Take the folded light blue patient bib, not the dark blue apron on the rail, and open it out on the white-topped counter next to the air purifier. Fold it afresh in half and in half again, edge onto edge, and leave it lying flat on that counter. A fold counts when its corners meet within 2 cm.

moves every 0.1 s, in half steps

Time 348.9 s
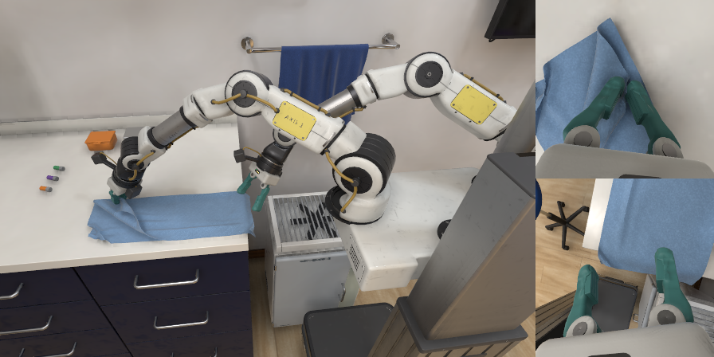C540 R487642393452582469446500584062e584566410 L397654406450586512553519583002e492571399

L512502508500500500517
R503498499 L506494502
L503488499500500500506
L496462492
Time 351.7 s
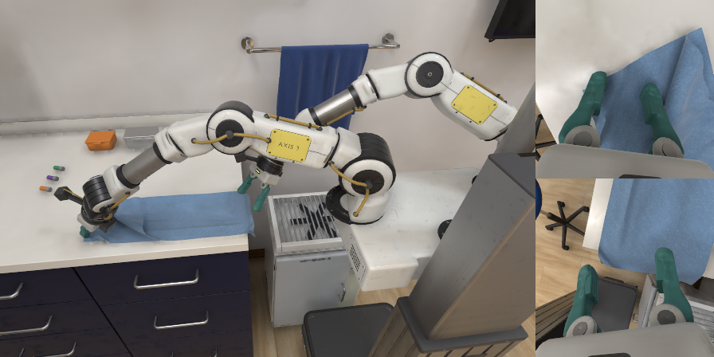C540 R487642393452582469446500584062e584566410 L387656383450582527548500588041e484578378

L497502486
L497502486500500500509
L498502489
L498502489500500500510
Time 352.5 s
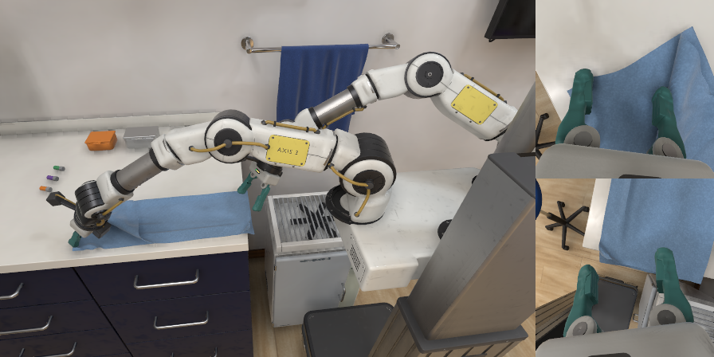C540 R487642393452582469446500584062e584566410 L385656379450583527548500588064e483581376

L509474505
L514450514500500500490e512462519
L521446518500500500486
L523460519
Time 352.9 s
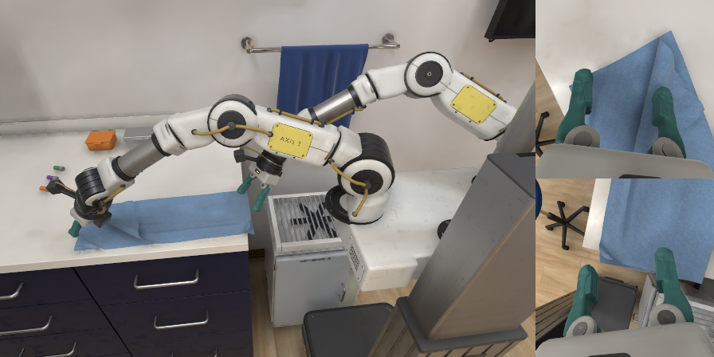C540 R487642393452582469446500584062e584565410 L388648382450583527548500588065e485574379

L515480512
L507492505
hold
hold
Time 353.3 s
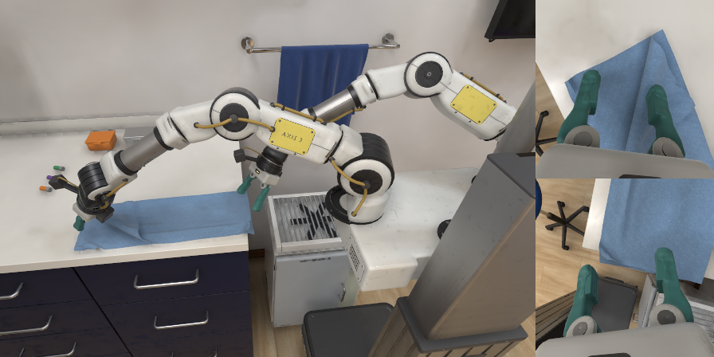C540 R487643393452582469446500584062e584566410 L389647383451583527548500588051e486571380

hold
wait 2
L514480533490506499495
L526464564479512494492
L536464583472516494500
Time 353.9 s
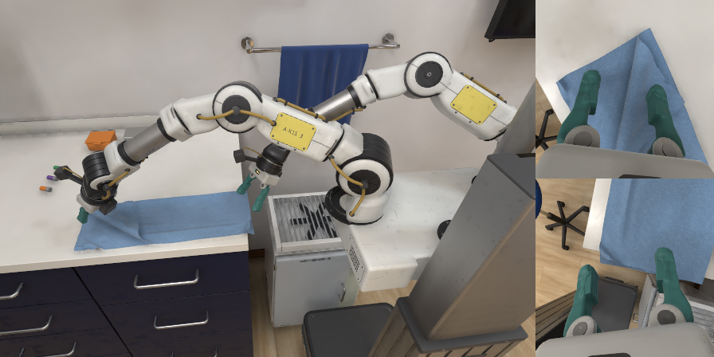C540 R487642393452582469446500584062e584565410 L391644389453585523551505586051e488569385

L541478581473518492500
L544492579473520492496
L543498571475520493500
L528500546482514496500
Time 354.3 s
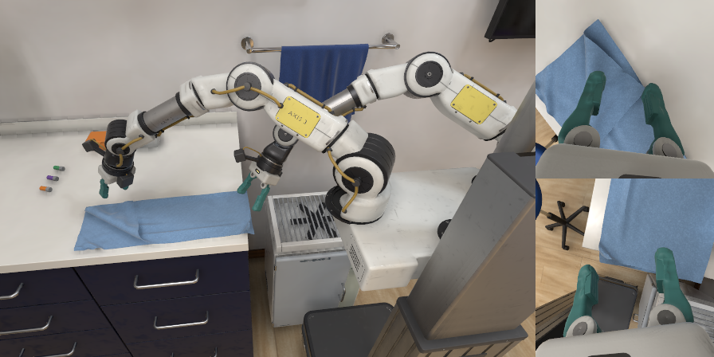C540 R487642393452582469446500584062e584566410 L399642405459590513563517576040e494566397

L513498517
hold
hold
hold
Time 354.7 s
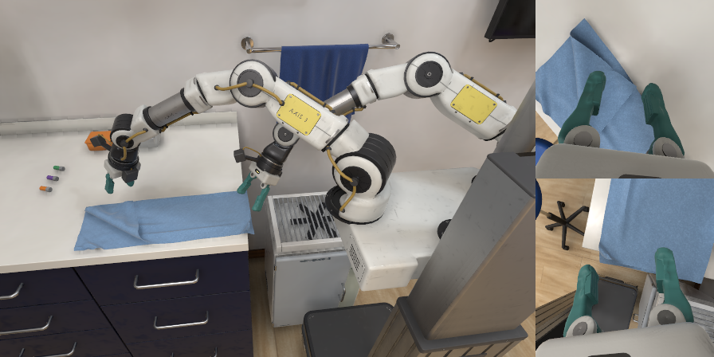C540 R487643393452582469446500584062e584566410 L400642407460591511565519574040e494566399

L496504505506486500505
L490510511513472500510
L486512516515464499500
L485512514515464499515
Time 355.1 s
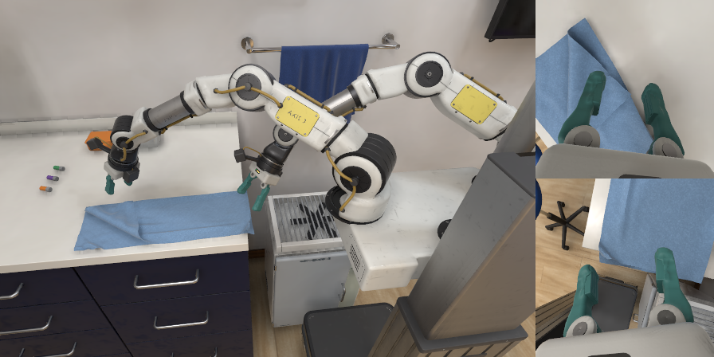C540 R487642393452582469446500584062e584565410 L398644409459591511552514584040e493569400

L485512514515464499500
L485512514515464501510
L486512514515464501500
L486512514515466501506
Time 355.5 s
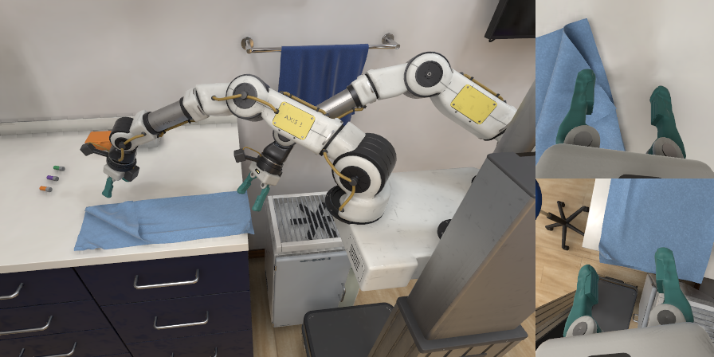C540 R487642393452582469446500584062e584565410 L394647412457590509529504595060e492576402

L487512512515464501500
L488516509515466501500
L492524506510478501500
L496530499
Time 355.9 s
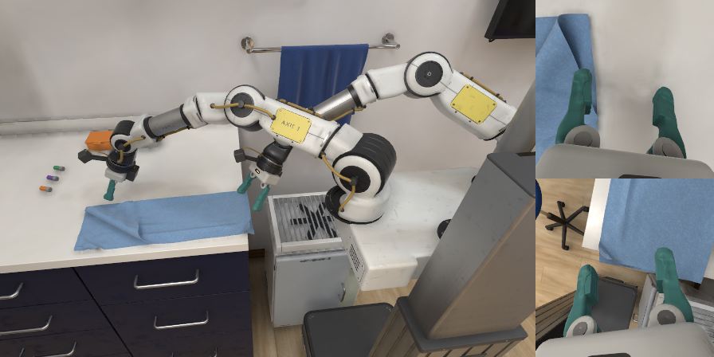C540 R487642393452582469446500584062e584565410 L391651415455589507508496600066e490582403

L498524487502498501500
L501514473
L503504463
L504498455
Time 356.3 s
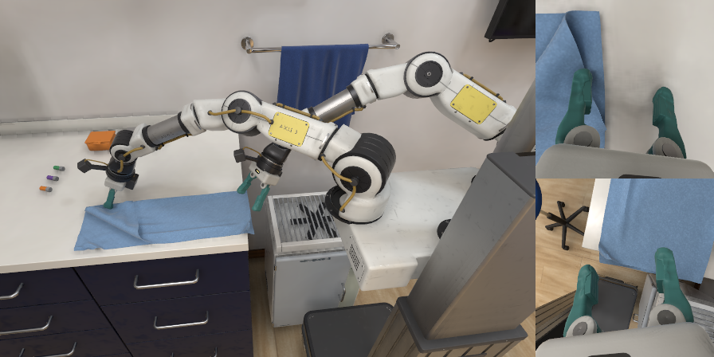C540 R487643393452582469446500584062e584565410 L391655410455589508507495600066e489583401

L501496449
L500496447
L500496447
L501496449
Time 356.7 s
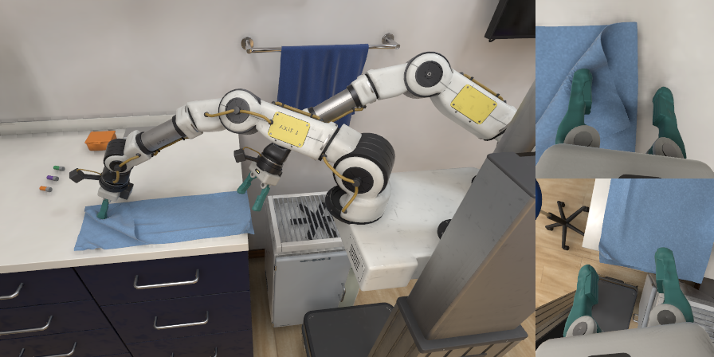C540 R487642393452582469446500584062e584565410 L390655400455589508507495600066e488580397

L503496467
hold
hold
hold
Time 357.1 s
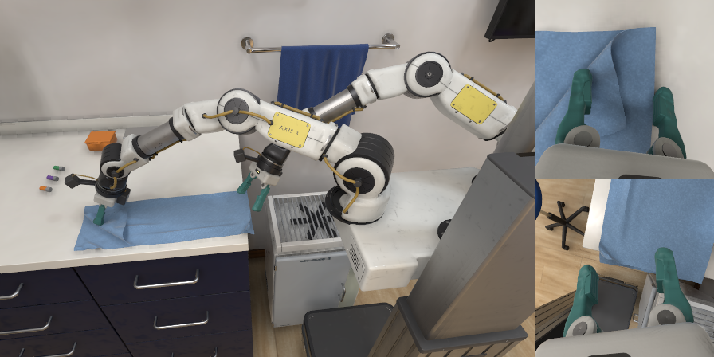C540 R487642393452582469446500584062e584565410 L390655396455589508507495600066e487579395

hold
L503498497
hold
L505488498498502499500
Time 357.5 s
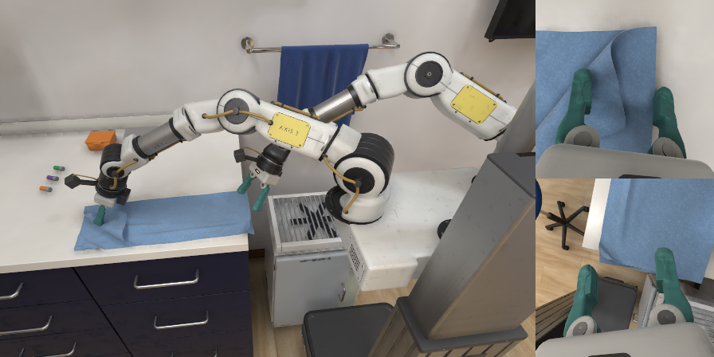C540 R487642393452582469446500584062e584565410 L390655396455589508507495600066e487579395

L510474497494506500500
L517472495487512500500
L522478493481518500500
L525486490475522498500
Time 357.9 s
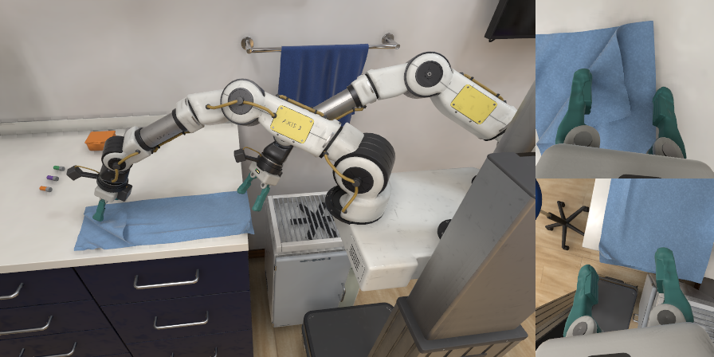C540 R487642393452582469446500584062e584565410 L393650395456590503517505598066e489575397

L525488490474522497500
L520492492480516497500
hold
L505498498
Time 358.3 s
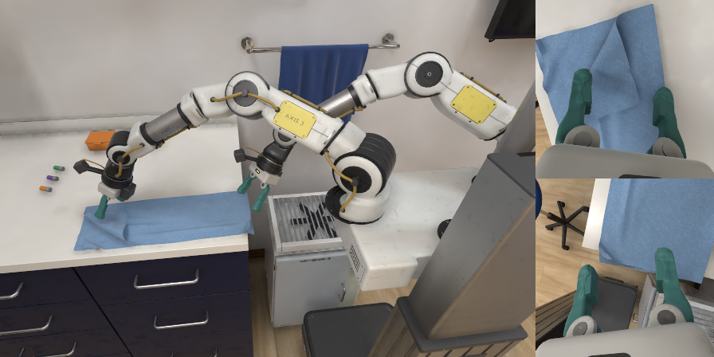C540 R487642393452582469446500584062e584566410 L396649394457590497526516595066e492572400

hold
hold
L503514499
L501528496
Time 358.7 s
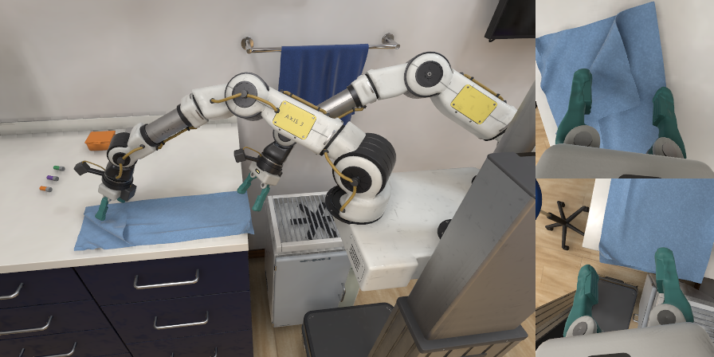C540 R487642393452582469446500584062e584565410 L396652394458591497526516595066e491573400

L501530496
L501518496
L503508497
hold
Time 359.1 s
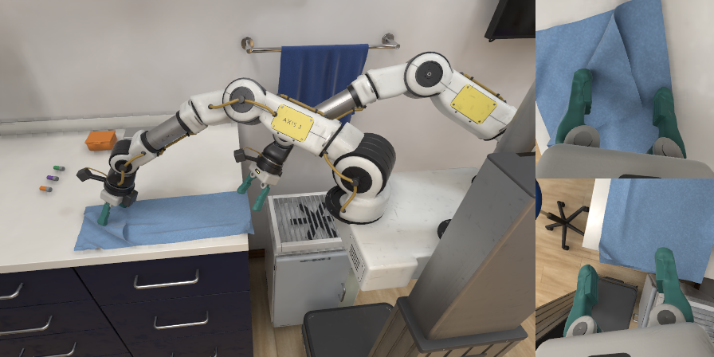C540 R487642393452582469446500584062e584565410 L396655394457590497526515595066e490576399

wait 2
L501498496
L499496491
L495496485
L491496478
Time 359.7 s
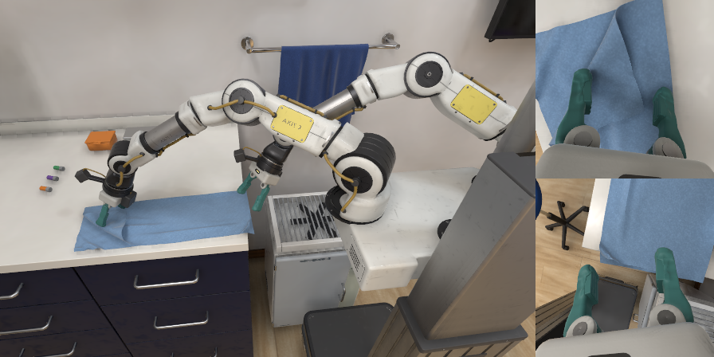C540 R487643393452582469446500584062e584566410 L395655393458591497526515595066e490576398

L490496475
L490498473
L489496473
L486496467
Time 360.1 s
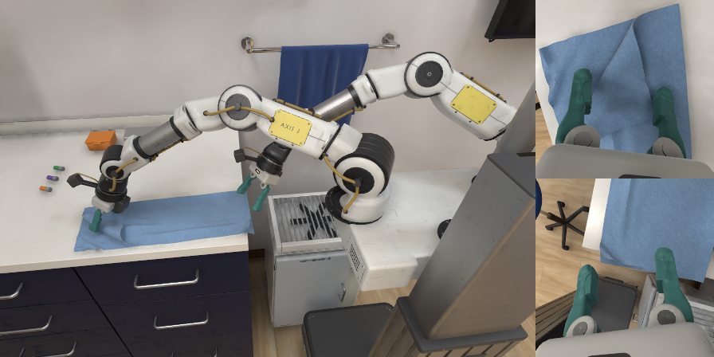C540 R487642393452582469446500584062e584565410 L393655388458591497526515595066e488578395

L485496465
L487498466
L487496466
L488496468
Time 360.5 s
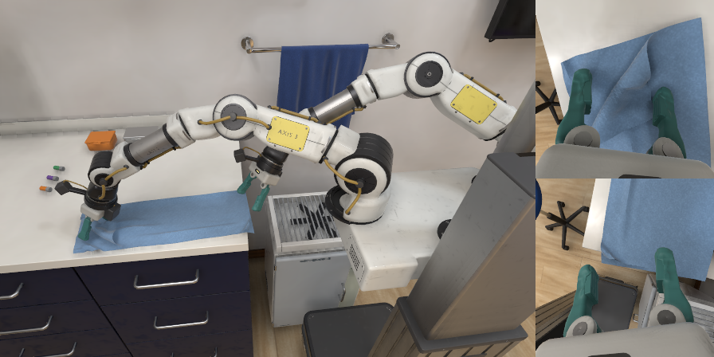C540 R487642393452582469446500584062e584565410 L389655381458591497526515595066e485581390

L493496478
hold
hold
hold
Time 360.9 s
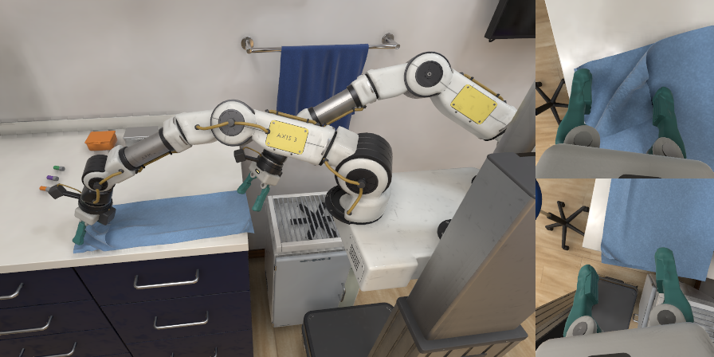C540 R487642393452582469446500584062e584565410 L388655379458591497526515595066e484582388

hold
hold
L495494485501502503500
L487492470502504507500
L482490462501506509500
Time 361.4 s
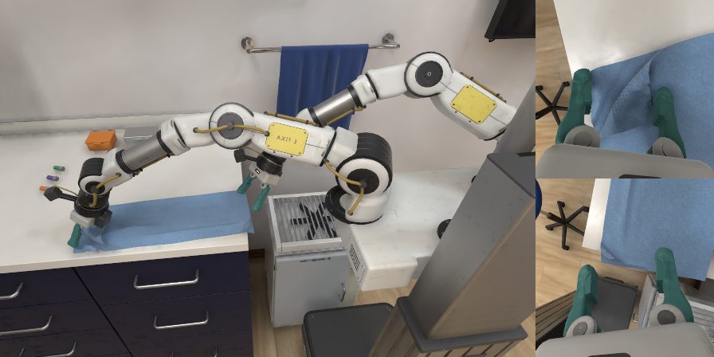C540 R487642393452582469446500584062e584565410 L386654375455589498527516595066e484582386

L483490460503506510500
L483492460503506510500
L483492460503506510500
L481494457502506507500
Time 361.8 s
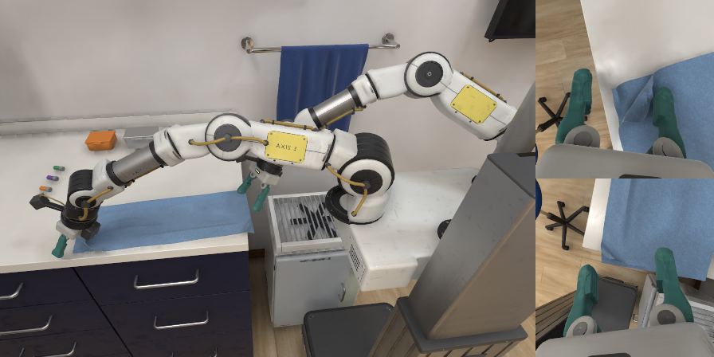C540 R487642393452582469446500584062e584565410 L382653367450587502531516594066e482584379

L481496457502504507500
L484490462
L490480475502502505492
L504466506
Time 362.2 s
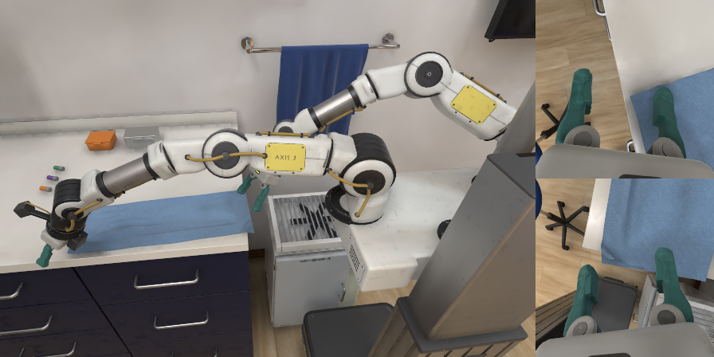C540 R487643393452582469446500584062e584565410 L378651361447585504532516594066e481588372

L522456540501500503474
L538460573
L544470586
L533484561
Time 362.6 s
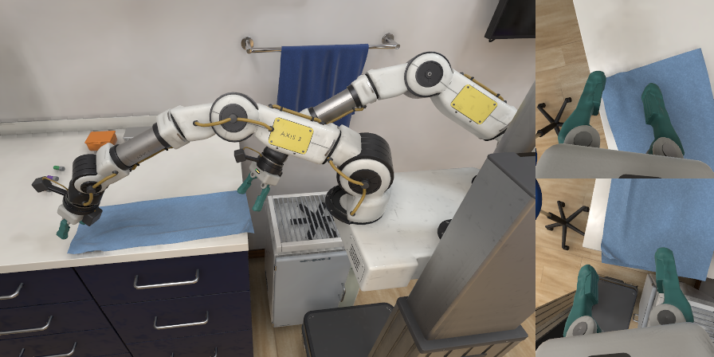C540 R487642393452582469446500584062e584565410 L384644374446584504532516594040e485574382

L517492525
hold
hold
L503498499
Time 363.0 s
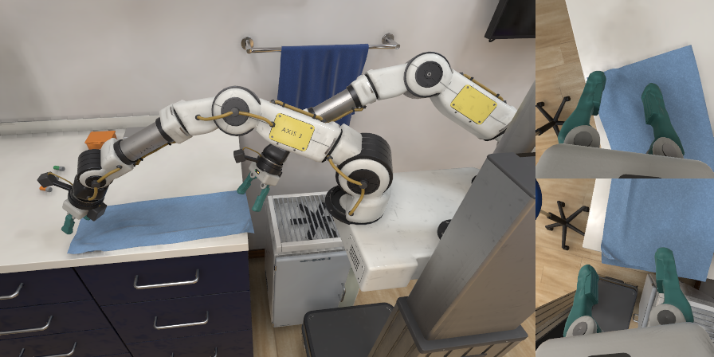C540 R487643393452582469446500584062e584566410 L385644376447585504531516594040e486572384

hold
hold
L527496508494514494500
L550492516490528486503
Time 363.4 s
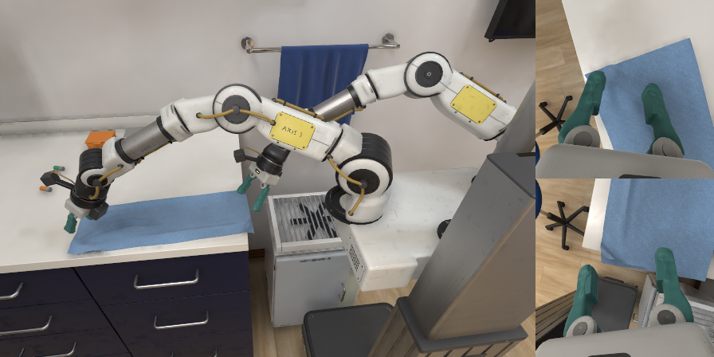C540 R487643393452582469446500584062e584565410 L388644377449586505538517591040e487571384

L565488521489536483500
L565488519490536481505
L565490521490536481500
L563490520488536481500e519476513
